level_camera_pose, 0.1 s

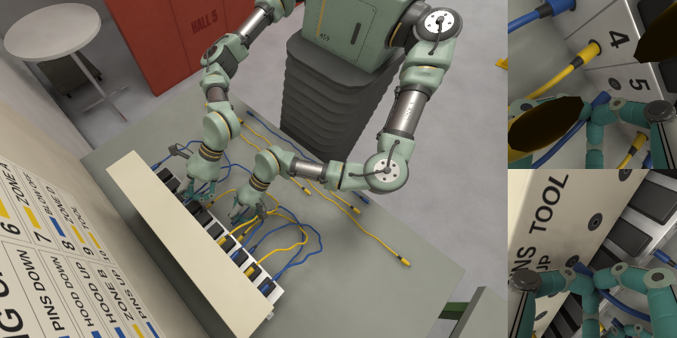R -201 651 266, -46 77 -45, 55 64 54, 3, tips 0 -7 129, 10 4 133, -10 4 133. L -79 775 237, -46 77 -45, -54 -64 -54, 3, tips 0 7 129, 11 -4 133, -10 -3 133. Base. Camera 839, -3 88 48, 100 3 0
R450663316454577455555564554003t500500500i500500500m500500500 L480694309454577455446436446003t500500500i500500500m500500500 B500500500

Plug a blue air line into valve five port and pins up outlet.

R449662316454576455554564554000t500501500i490497492m510496492 L481694308454577455446436446000t500498499i489504492m512504492
